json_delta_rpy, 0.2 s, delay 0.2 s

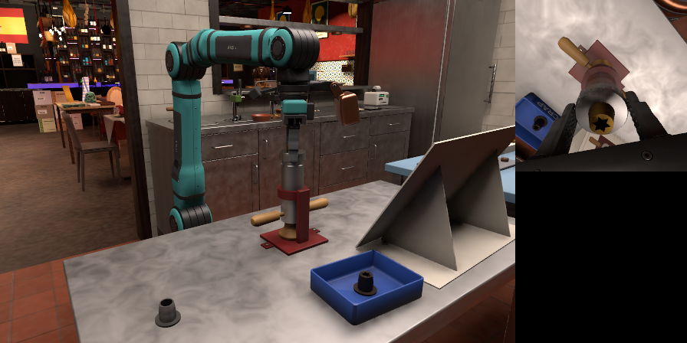R 661 -27 210, -1 -1 -100, -79 62 1, 59. Base. Camera 1229 -555 380, -77 58 -26, 61 79 -1

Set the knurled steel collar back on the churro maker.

{"arm": {"position": {"x": 0.3, "y": 0.0, "z": -0.1}, "rotation": {"roll": 0.2, "pitch": -0.2, "yaw": -22.2}, "grip": 0.45}}
